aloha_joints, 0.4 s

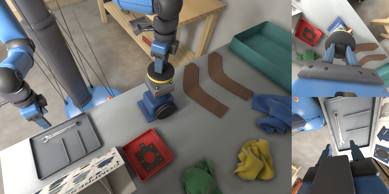R joints 33 -4 119 0 -114 -94, 346 -391 1006, 1 -1 -100, 87 -49 1, 60. L joints -24 55 52 0 -107 28, 658 -36 1147, -1 0 -100, -8 100 0, 36. Torso joints 829. Base. Camera 839 -449 1589, -29 49 -82, 86 51 0
[-0.410, 0.956, 0.908, -0.001, -1.870, 0.489, 0.38, 0.581, -0.069, 2.078, -0.004, -1.994, -1.643, 0.64, 0.829, 0.000, 0.000, 0.000]

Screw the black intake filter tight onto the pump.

[-0.406, 0.957, 0.907, 0.005, -1.868, -0.404, 0.28, 0.579, -0.069, 2.077, -0.004, -1.994, -1.642, 0.64, 0.829, 0.000, 0.000, 0.000]
